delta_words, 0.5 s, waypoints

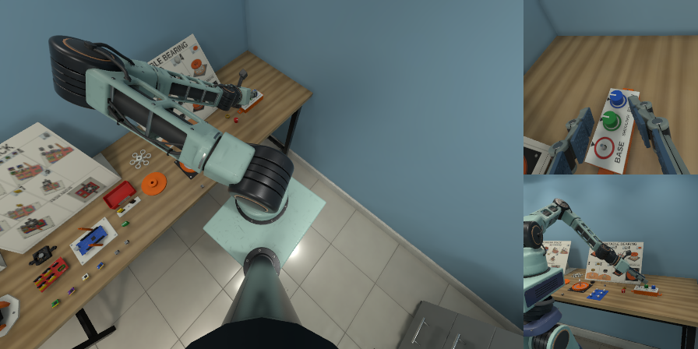R -64 640 675, 23 62 75, 96 -1 -29, 52. Base. Camera 735, 0 93 36, 100 0 0

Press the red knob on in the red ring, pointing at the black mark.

R left 64 down 12 near 77 tipaway 1 cw 33 B500500500
